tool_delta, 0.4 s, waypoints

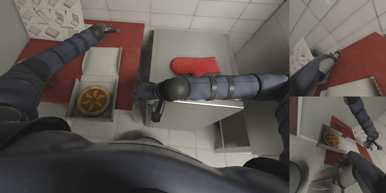R -2 541 215, 0 100 0, -88 0 48, 33, tips 15 23 125, 21 71 125, 4 71 125, -13 72 122, -27 74 109. L -243 590 659, -6 97 25, 21 26 -94, 0, tips 64 -96 80, 23 -80 105, 5 -84 111, -13 -79 106, -31 -69 91. Base. Head 11 66. Camera 1525, 0 91 41, 100 0 0

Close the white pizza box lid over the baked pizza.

R596617541500500452499t500500500i500501500m500501500r500500500l500500500 L500500500500500500500t500500500i500500500m500500500r500500500l500499500 B500500500
